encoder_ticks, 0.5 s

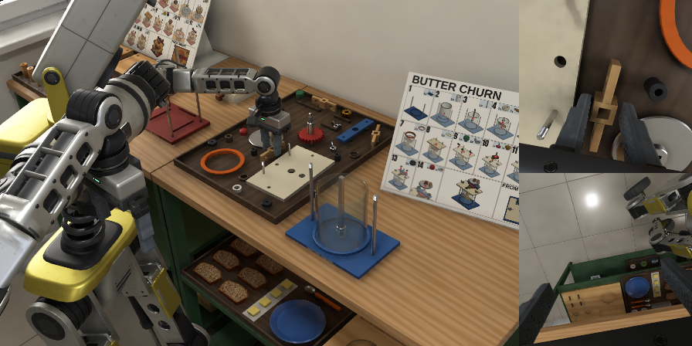R joints 117 57 -70 130 -49 110 -162, 250 -198 350, 0 0 -100, -91 41 0, 110. L joints -48 53 47 111 65 -92 59, 218 524 31, 0 0 -100, -92 39 0, 30. Torso joints 456. Base. Camera 756 -806 970, -33 75 -58, 93 35 -7
3376,2692,1256,3529,1492,3305,206,110,1500,2652,2586,3309,2791,1001,2725,30,456,0,0,2048

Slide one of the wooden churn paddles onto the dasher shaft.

3376,2692,1256,3529,1492,3305,206,110,1502,2650,2576,3303,2786,1011,2722,0,456,0,0,2048
